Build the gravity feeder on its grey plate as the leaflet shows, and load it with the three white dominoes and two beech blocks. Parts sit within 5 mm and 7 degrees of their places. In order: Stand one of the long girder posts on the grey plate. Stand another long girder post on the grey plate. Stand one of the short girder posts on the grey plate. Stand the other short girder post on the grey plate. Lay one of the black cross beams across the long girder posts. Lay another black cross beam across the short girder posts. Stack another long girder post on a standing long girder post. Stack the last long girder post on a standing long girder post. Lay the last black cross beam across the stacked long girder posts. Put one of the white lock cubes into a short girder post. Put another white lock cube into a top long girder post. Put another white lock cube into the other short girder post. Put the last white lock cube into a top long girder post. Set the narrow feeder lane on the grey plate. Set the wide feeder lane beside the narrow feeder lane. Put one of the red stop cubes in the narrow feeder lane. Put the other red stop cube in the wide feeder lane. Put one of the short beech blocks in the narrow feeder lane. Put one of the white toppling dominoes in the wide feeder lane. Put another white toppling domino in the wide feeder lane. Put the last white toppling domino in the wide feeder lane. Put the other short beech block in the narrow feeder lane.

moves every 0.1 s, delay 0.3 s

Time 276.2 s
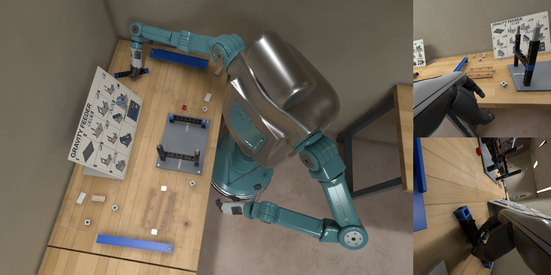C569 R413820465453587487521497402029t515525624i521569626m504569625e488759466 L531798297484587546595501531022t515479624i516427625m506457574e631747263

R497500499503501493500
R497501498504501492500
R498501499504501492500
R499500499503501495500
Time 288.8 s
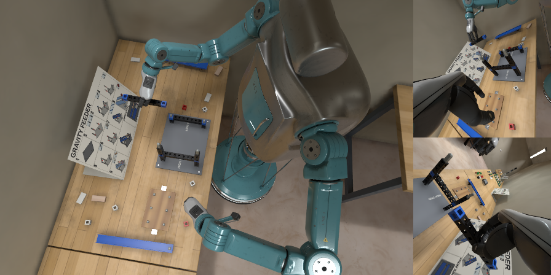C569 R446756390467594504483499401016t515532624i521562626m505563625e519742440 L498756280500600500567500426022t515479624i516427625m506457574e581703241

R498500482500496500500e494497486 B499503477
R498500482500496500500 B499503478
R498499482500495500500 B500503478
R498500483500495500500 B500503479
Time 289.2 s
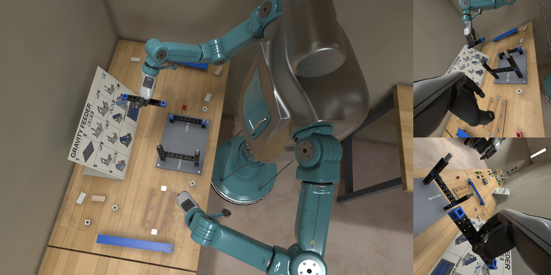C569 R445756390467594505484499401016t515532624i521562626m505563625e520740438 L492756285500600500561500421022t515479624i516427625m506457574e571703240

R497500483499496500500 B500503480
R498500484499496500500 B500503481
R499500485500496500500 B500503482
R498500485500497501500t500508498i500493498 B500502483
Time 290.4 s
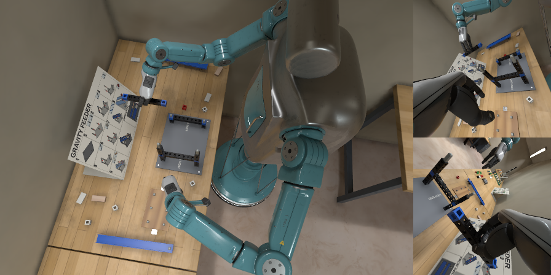C569 R446756390468594505483499401016t515531624i521562625m505563624e524735434 L479756298500600500547500412022t515479624i516427625m506457574e550703240

R499500494 B499501493
R500500495500499500500 B500501494
R500500496500499500500 B500500496
R499500498 B500500497
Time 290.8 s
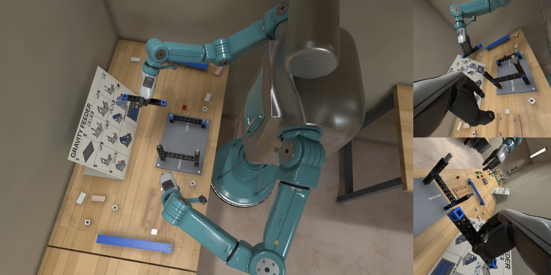C569 R446756390467594505483499401016t515531624i521562625m505563624e525734434 L477756300500600500545500411022t515479624i516427625m506457574e546703241

hold
hold
hold
hold
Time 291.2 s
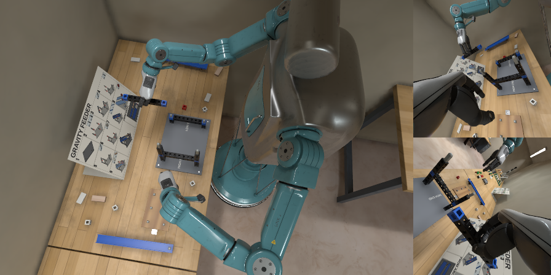C569 R446756390467594505483499401016t515531624i521562625m505563624e525734433 L476756302500600500543500410022t515479624i516427625m506457574e544703241

R500500500
hold
hold
R504500494e501501503
R510500488e502501507
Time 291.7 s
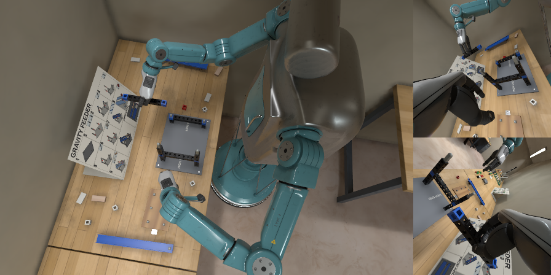C569 R446756390467594505483499401016t515531624i521562625m505563624e525734433 L476756302500600500543500410022t515479624i516427625m506457574e544703241

R517500481e504503510
R523500476t502509497i500494498m499498499e504503510
R525501474e503502510
R524500474t502510497i500493498m500497499e501499510
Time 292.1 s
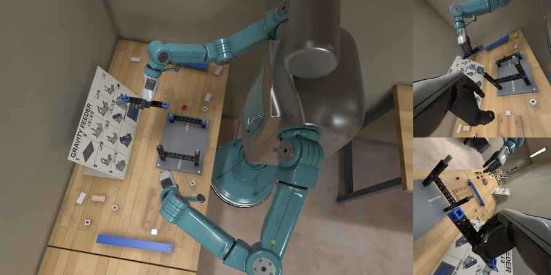C569 R448756387467594505483499402016t515531624i521562625m505563624e526734435 L476756302500600500543500410022t515479624i516427625m506457574e544703241

R523500473t501511497e498497508
R524500473500499500500t501513496i499492497m500496499e496495506
R524501472e497497502
R524502473t501512497
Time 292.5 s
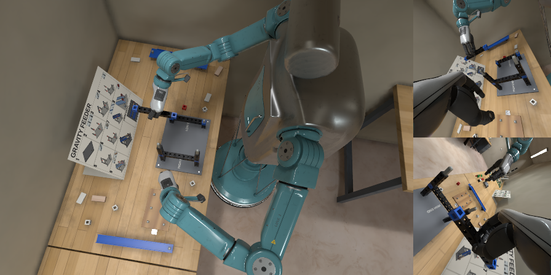C569 R458756375467594505483499402016t516531624i521562625m504563624e527735439 L476756302499600500543500410022t515479624i516427625m506457574e544703241

R524502473t501510497i500493498m500497499
R524501473t501508498i500494498m500498499
R522501474499499500500i500494499
R520501475
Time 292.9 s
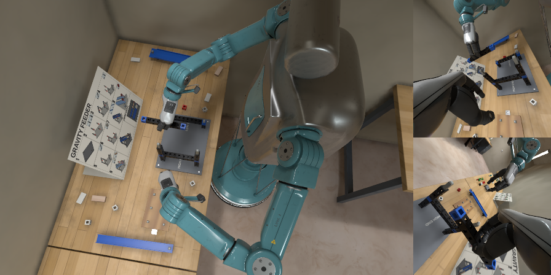C569 R467757364467594505483500401016t515532624i521562625m504562625e526734439 L476756302500600500543500410022t515479624i516427625m506457574e544703241

R516503478
R512503481
R510505482
R509506483
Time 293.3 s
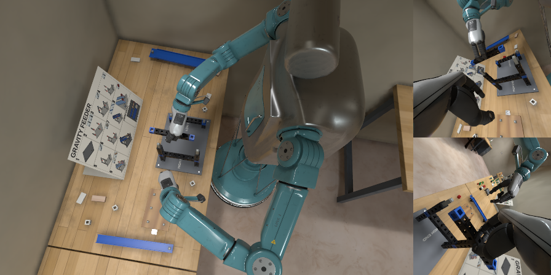C569 R476758352467594504484499401016t515531624i521562626m504563625e528736432 L476756302500600500543500410022t515479624i516427625m506457574e544703241

R508506486
R505506491
R503505495500500500500
R501503499
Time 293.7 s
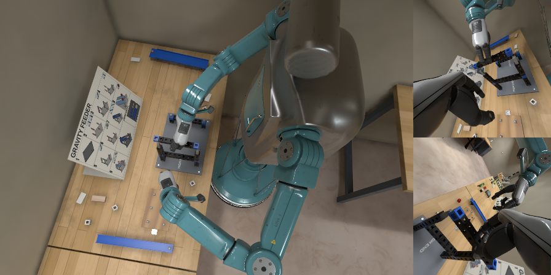C569 R480760345467594504484499401016t515531624i521562626m504563625e529738427 L476756302500600500543500410022t515479624i516427625m506457574e544703241

R500501500
hold
hold
R499500501498499500500
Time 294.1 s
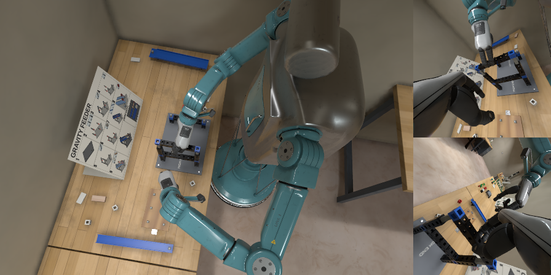C569 R481762343467594504484499401016t515531624i521562626m504563625e530738425 L476756302500600500543500410022t515479624i516427625m506457574e544703241

R499500502496499499500
R500500501496499499500
R501501500
R500503500
R500503500t500508498
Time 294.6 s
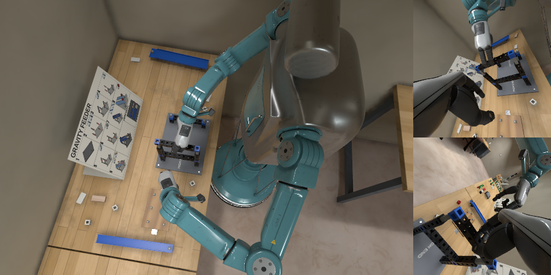C569 R481762343468595501485495401016t515531624i521562626m504563625e531739426 L476756302500600500543500410022t515479624i516427625m506457574e544703241

R500503500
R500504500
hold
R501502500
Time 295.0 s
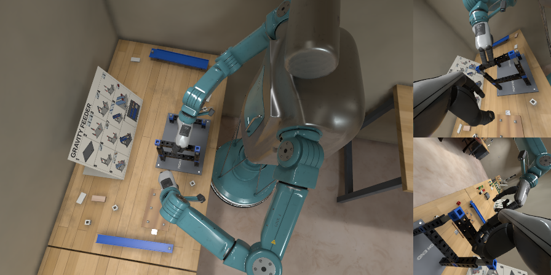C569 R481762343468595499485494401016t515531624i521562626m504563625e531739427 L476756302500600500543500410022t515479624i516427625m506457574e544703241

R501502500
R500503499
R500504500
R500505500
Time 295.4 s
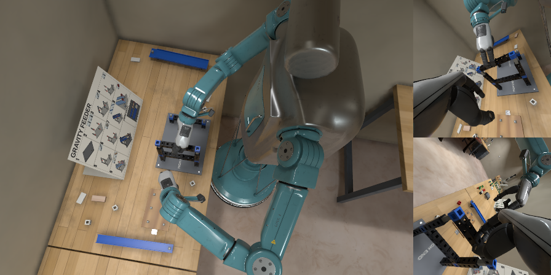C569 R481764343468595500485494401016t515531624i521562626m504563625e532739427 L476756302500600500543500410022t515479624i516427625m506457574e544703241

R500507500
R500507500
R500507501
R499507501
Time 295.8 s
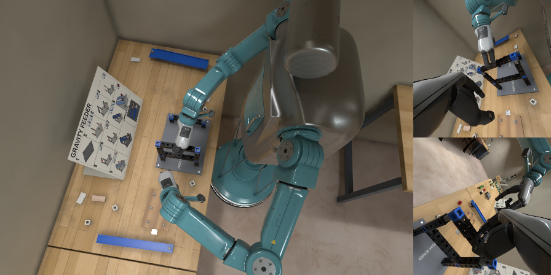C569 R481766343468595499485494401016t515531624i521562626m504563625e532740427 L476756302500600500543500410022t515479624i516427625m506457574e544703241

R500508500
R500508500
R500507500
R499506501
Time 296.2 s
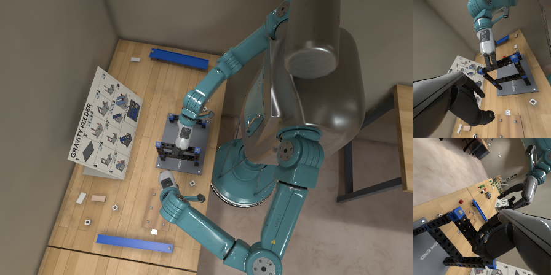C569 R481769343468595500485494401016t515531624i521562626m504563625e533740427 L476756302499600500543500410022t515479624i516427625m506457574e544703241

R500505500
R501504500
hold
Rt500509498i500493498m501498500
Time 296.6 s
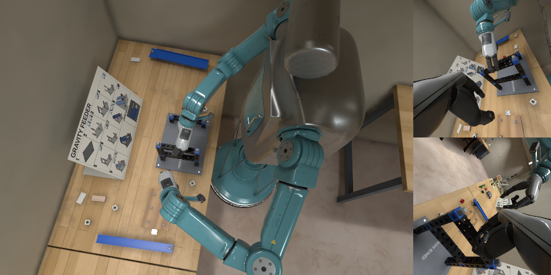C569 R481772343468595500485495401016t515531624i521562626m504563625e534741427 L476756302500600500543500410022t515479624i516427625m506457574e544703241

R500502500t500510497i500492497
Rt500512497i500491497m500497499
hold
Rt500506499i499495499m500498500
Rt500499500i499500500m501500500
Ri500501500m501501500
Rt500498500i501502500m500502500
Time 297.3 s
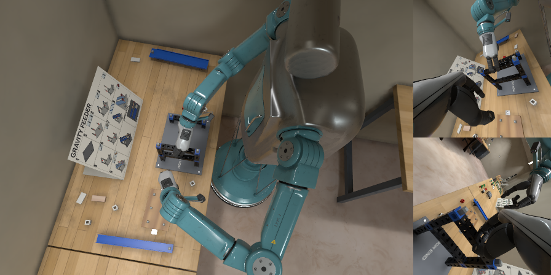C569 R481772343467595499485494401016t515531624i521562626m504563625e534741427 L476756302499600500543500410022t515479624i516427625m506457574e544703241

Rt500498500i501502500m500503500
Rt500497500i500503500m500503500
Rt501492500i500509500m500508500
Rt501491500i500511500m500509500
hold
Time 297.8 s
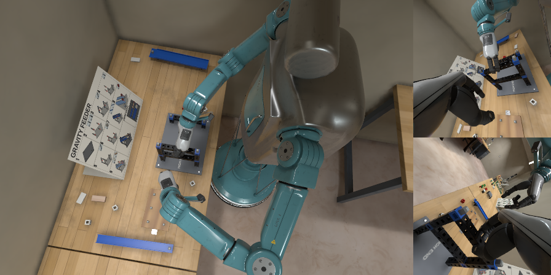C569 R481773343468595500485495401021t514529624i522564626m504565625e535741427 L476756302500600500543500410022t515479624i516427625m506457574e544703241

Rt500496500m500504500
Ri499501500
hold
R500498500t500499500
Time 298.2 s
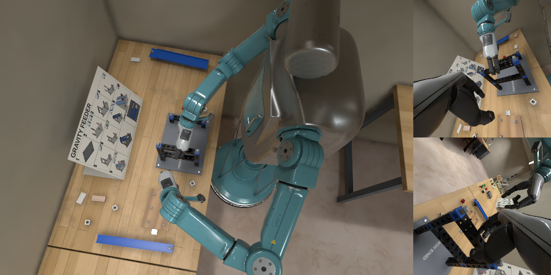C569 R481773343468595500485495401039t515520624i522574626m504574625e535741427 L476756302499600500543500410022t515479624i516427625m506457574e544703241

R501494501
R503488501t500499500i500501500m500501500
R504482501
R504479502t500498500i500502500m500502500
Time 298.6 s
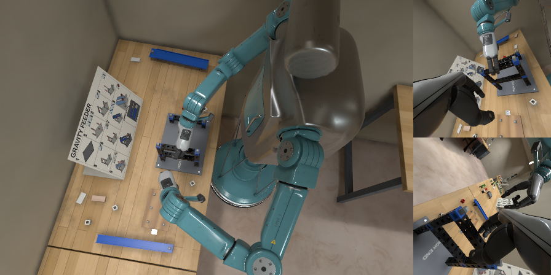C569 R481772343468595499485494401042t515518624i521576626m504576625e534741427 L476756302500600500543500410022t515479624i516427625m506457574e544703241

R505479504500501499500
R504482514500503497500t500495500i500505500m500504500
R503486527500506496500t500494500i500505500m500505500
R503489537500508495500t500496500
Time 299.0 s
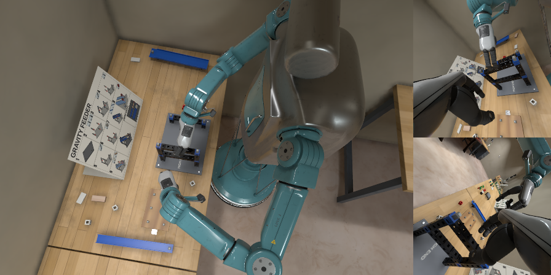C569 R483764344467595499485494401045t515517624i521577626m504577625e533740428 L476756302500600500543500410022t515479624i516427625m506457574e544703241

R505491539500509494500t500493500i500506500m500507500
R505493534500508494500t500496500i500504500m500504500e504499525
R503494526500507495500t500493500i500506500m500506500
R501496517500504497500
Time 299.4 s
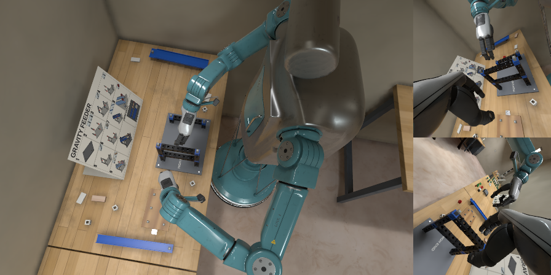C569 R485759356473596501476495403055t515512624i521582626m504582625e534741434 L476756302500600500543501410022t515479624i516427625m506457574e544703241

R500498508
hold
hold
hold
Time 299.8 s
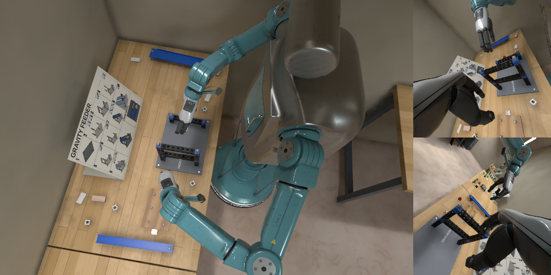C569 R487756366479598503468496405069t515505624i521588626m504589625e536741442 L476756302500600500543500410022t515479624i516427625m506457574e544703241

Rt500498500i499503500m500495499
Rt501493500i498508500m500478491
Rt501488500i496513499m501459469
Rt500487499i495512498m502463456
Rt500491498i497508498m502480462
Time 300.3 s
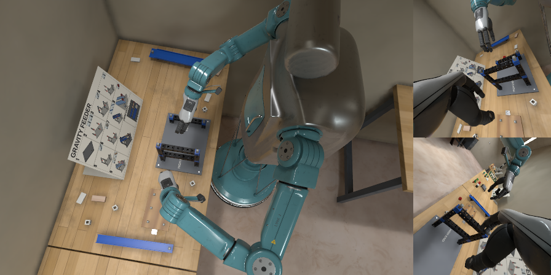C569 R487756366479598503468496405070t515503625i520591626m504585624e536740443 L476756302500600500543500410022t515479624i516427625m506457574e544703241

Rm501495480
hold
Rm500500498
R501501501500501499500t500502501i500497501
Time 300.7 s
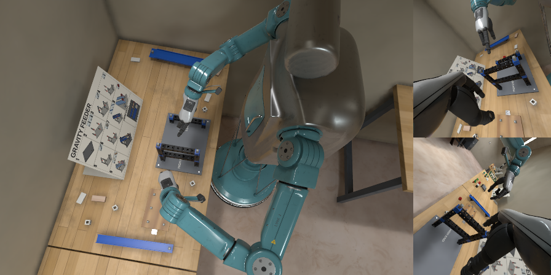C569 R487756366479598503468496405071t515489623i516605624m506544578e536740443 L476756302499600500543500410022t515479624i516427625m506457574e544703241

R504506507500503498500
R507512516499505498500t500507502
R509518527499508497500t500506501i499495501
R512522535498511495500t500505502i500494502m500500499
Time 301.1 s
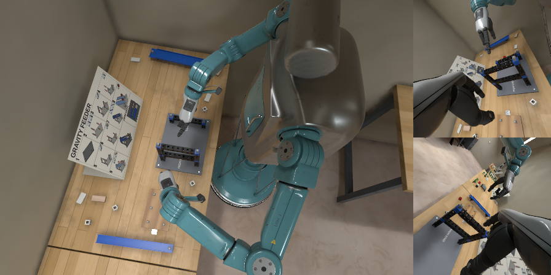C569 R487757366480598503467496406070t515489623i516604624m506544575e536741443 L476756302500600500543500410022t515479624i516427625m506457574e544703241

R515524538498513494500t500501500i500497501m500500499
R516525539498513494500t500505500i500493500m500500501
R515526539498513494500t500510499i500491499m500500501
R513527538498512494500t500510499i500492499
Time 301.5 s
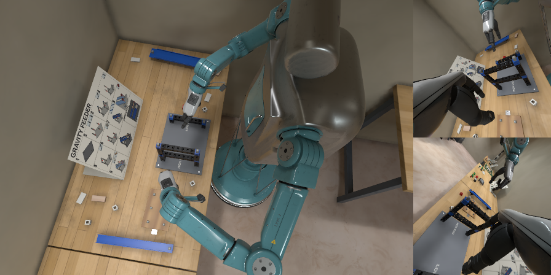C569 R492765378486599503455496411061t515496625i515599626m506544574e545743451 L476756302500600500543501410022t515479624i516427625m506457574e544703241

R512527538499512494500t500510499i500491499
R512527536499512495500t500503500i500496500m500500499
R512529531499512496500t500508500i500491500m500500497
R511533525499511498500t500504500i500496500m500500499
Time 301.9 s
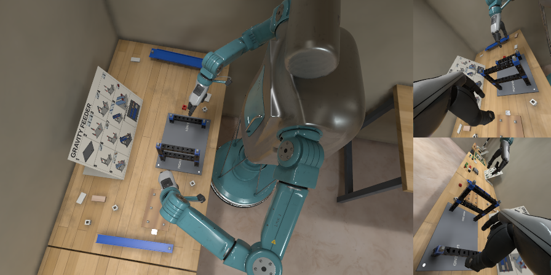C569 R499776393495600501439498421046t515506624i515589625m506544575e561744463 L476756302499600500543501410022t515479624i516427625m506457574e544703241

R510537520500510499500t500504500i500495500m500500501
R510539517500509500500t500503500i500495500
R510539516500509500500t500504500
R510537515501509500500i500495500
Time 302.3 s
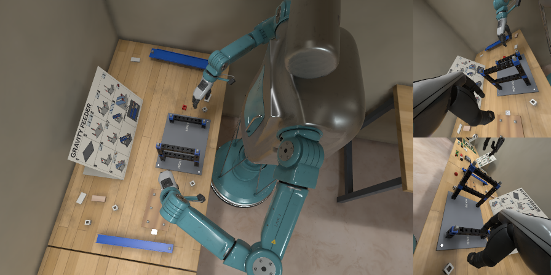C569 R505788406500600499427499432035t515512624i515581625m506544573e574742470 L476756302499600500543501410022t515479624i516427625m506457574e544703241

R508534512501508500500t500504500i500496500
R505530509500506500500t500504500
R502522505t500504500
R500515501t500501500i500499500
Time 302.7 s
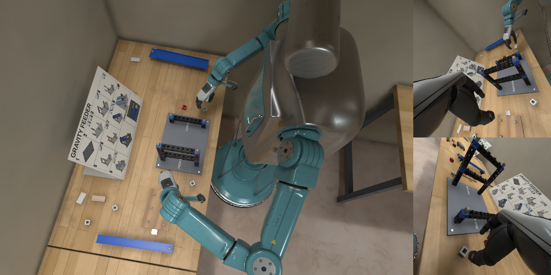C569 R509804412500600500419500442028t515516624i515575625m506544574e584742469 L476756302499600500543501410022t515479624i516427625m506457574e544703241

R499508499t500504499i500494499m500500499
R499504500t499500500i500499500m499500500
Rt500505500i500495500m500500499
Rt500500501i500502501m500500501
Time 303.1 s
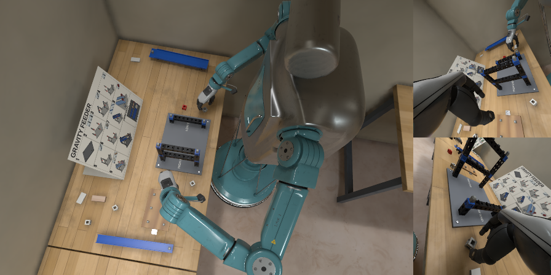C569 R510813414500600500416500445023t515520624i516573625m506544574e586743466 L476756302499600500543500410022t515479624i516427625m506457574e544703241

R500500500
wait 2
R500503500
R500507499t500501500
R500511499
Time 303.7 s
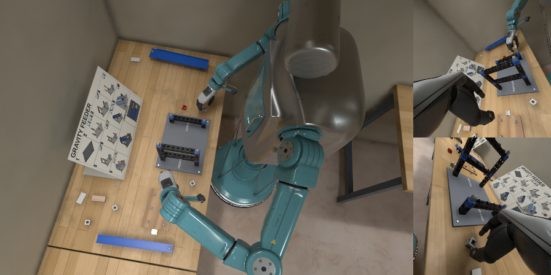C569 R509814414500600500416500445021t515521625i516572626m506543575e586743466 L476756302499600500543500410022t515479624i516427625m506457574e544703241

R501512499t500502500i499499500
R501512499t500501500
R500510498t500502499i500497499
R500507499t500501500i500498500
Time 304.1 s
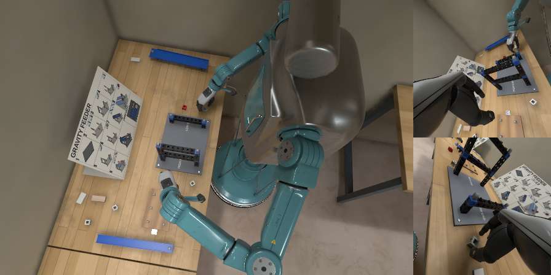C569 R509816413500600500416500445021t515522625i516572626m506543575e586744465 L476756302500600500543500410022t515479624i516427625m506457574e544703241

R500505500i500499500
hold
R501501500501500500500
Rt500503500i500497500
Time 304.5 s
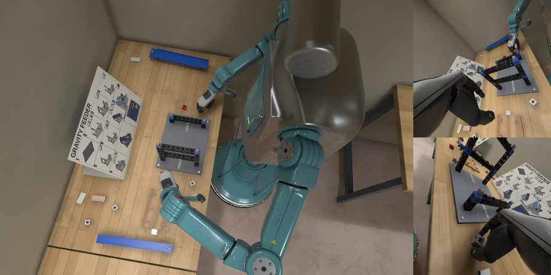C569 R510820413500600500416500445018t515524624i515570625m506543575e585745463 L476756302500600500543500410022t515479624i516427625m506457574e544703241

Rt500505500i500494500
R500501501t500505500
Rt499505500i500493500
Rt499505500i500493500
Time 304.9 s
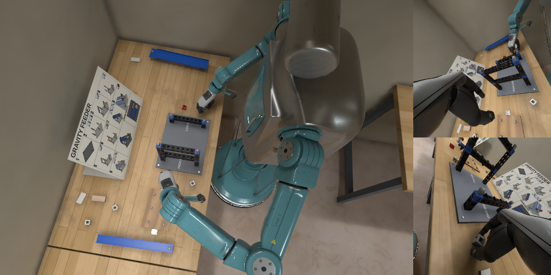C569 R510821413500600500416500445017t515524625i515569626m506543575e585745463 L476756302499600500543500410022t515479624i516427625m506457574e544703241

Rt500505500i501493500
Rt501502500i501496499
Rt501505498i501492497m500500498
Rt501508497i501490496m500500497
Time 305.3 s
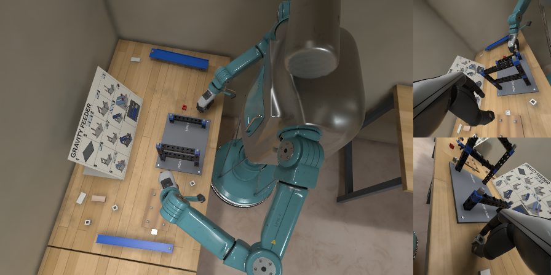C569 R509821413500600500416500445008t515530625i515563626m506543575e585745463 L476756302499600500543500410022t515479624i516427625m506457574e544703241

Ri501491497m500500497
R501501500t500510498i501491498m500500497
Rm500500497
R501500500m500500497
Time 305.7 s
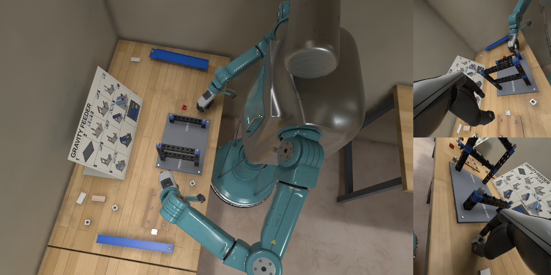C569 R509821413500600500416500445007t515530625i515561626m506544573e585745463 L476756302500600500543500410022t515479624i516427625m506457574e544703241

R501498500
R501495499t501509497m500500497
R500491499
R500486498500499500500m500500497
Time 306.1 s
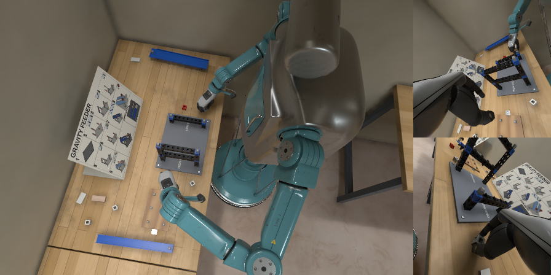C569 R510821413500600501416500445007t515531625i515561626m506544569e585745463 L476756302499600500543500410022t515479624i516427625m506457574e544703241

R499480496500498500500
R499476493500495500500m500500497
R498474487500491500500
R498474484500487500500
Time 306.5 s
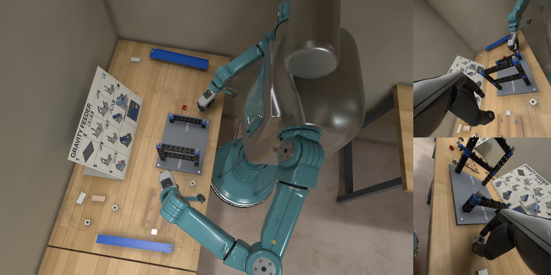C569 R510817413500600501417500445007t515531624i515561626m506544566e586745464 L476756302499600500543500410022t515479624i516427625m506457574e544703241

R499474483500485500500m500501499
R499475483500485500500
R500475482499485499500
R500481483499484499500
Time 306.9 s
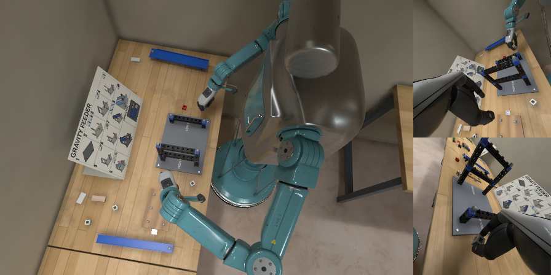C569 R509807408499600501424500435007t515531624i515561626m506544564e582743468 L476756302499600500543500410022t515479624i516427625m506457574e544703241

R499490486500484499500
R498498489500484500500
R499500489500484500500
R500500488500484500500
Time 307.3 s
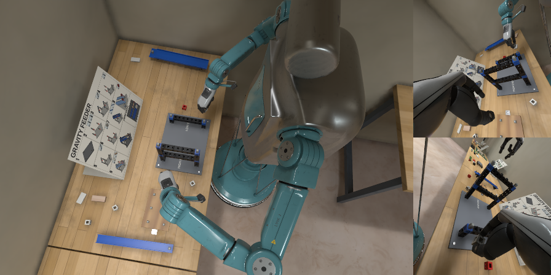C569 R509797400500600500440500420007t515531624i515561626m506545563e573741470 L476756302499600500543500410022t515479624i516427625m506457574e544703241

R500499487499484499500
R500499487499484499500
R500499487500484500500
R500500489500488500500
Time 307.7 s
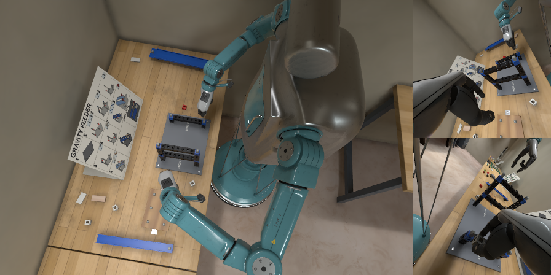C569 R508796396499600501461500408007t515531624i515561626m506545563e565740470 L476756302499600500543500410022t515479624i516427625m506457574e544703241

R499502494500493500500
R500503497
R500503498
R500502498
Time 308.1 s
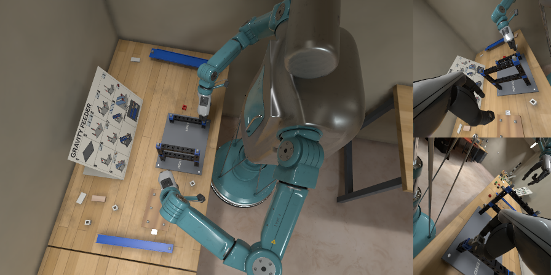C569 R508796390500600500481500402007t515531624i515561626m506545563e557740468 L476756302500600500543500410022t515479624i516427625m506457574e544703241

hold
hold
hold
R500502501498500499500
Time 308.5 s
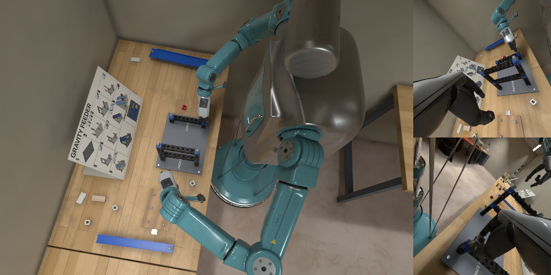C569 R508797389500600500484500401007t515531624i515561626m506545563e556740467 L476756302499600500543500410022t515479624i516427625m506457574e544703241

R501503501496500499500
R501504501495500499500
R501503500495500499500
hold
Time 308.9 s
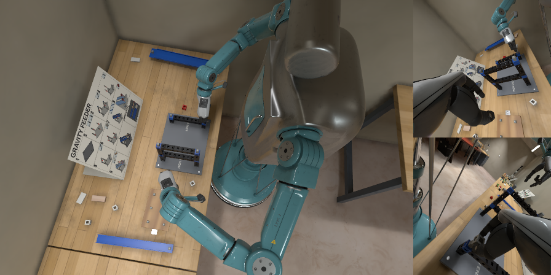C569 R508797389500600498484498401007t515531624i515561626m506545563e556740467 L476756302500600500543500410022t515479624i516427625m506457574e544703241

hold
hold
R501502500
R501504499500499500500t502509498
